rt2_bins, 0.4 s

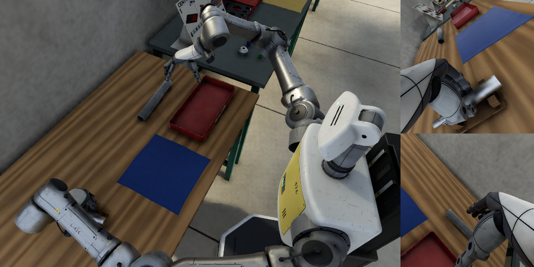R 539 -378 1068, 0 0 -100, 100 0 0, 104, tips 9 -10 133, 25 112 135, 7 113 135, -11 113 131. L 764 126 860, 0 1 -100, 22 98 1, 21, tips 15 -30 134, 24 -68 135, 6 -68 136, -11 -67 132. Base. Camera 364 450 1803, 7 -62 -78, -98 -17 5

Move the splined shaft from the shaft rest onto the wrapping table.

0 128 128 128 128 128 128 0 128 128 128 128 128 128 128 128 128 128 128 128 119 119 161 128 128 128 239 128 128 128 128 128 128 128 128 128 128 129 127 128 128 128
